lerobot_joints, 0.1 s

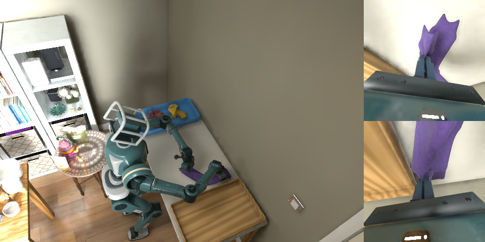R joints 84 37 -96 71 -105 60 -146, 641 -235 849, 38 4 -92, -11 99 0, 3. L joints 80 -1 -93 81 -103 79 -149, 430 -113 848, 8 -11 -99, 79 62 0, 3. Torso joints 355. Base. Camera -39 -993 2451, 28 62 -73, 93 -36 4
{"right_j1.pos": 83.5, "right_j2.pos": 36.6, "right_j3.pos": -96.0, "right_j4.pos": 71.4, "right_j5.pos": -104.6, "right_j6.pos": 59.6, "right_j7.pos": -146.4, "right_grip.pos": 3, "left_j1.pos": 80.3, "left_j2.pos": -0.9, "left_j3.pos": -92.5, "left_j4.pos": 81.2, "left_j5.pos": -103.2, "left_j6.pos": 79.4, "left_j7.pos": -148.7, "left_grip.pos": 3, "t1.pos": 354.8, "forward.pos": 0.0, "left.pos": 0.0, "turn_left.pos": 0.0}

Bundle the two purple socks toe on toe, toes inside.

{"right_j1.pos": 82.6, "right_j2.pos": 35.9, "right_j3.pos": -96.2, "right_j4.pos": 70.2, "right_j5.pos": -104.9, "right_j6.pos": 58.6, "right_j7.pos": -146.6, "right_grip.pos": 2, "left_j1.pos": 79.6, "left_j2.pos": -0.9, "left_j3.pos": -93.1, "left_j4.pos": 80.7, "left_j5.pos": -103.8, "left_j6.pos": 78.5, "left_j7.pos": -149.0, "left_grip.pos": 0, "t1.pos": 354.8, "forward.pos": 0.0, "left.pos": 0.0, "turn_left.pos": 0.0}
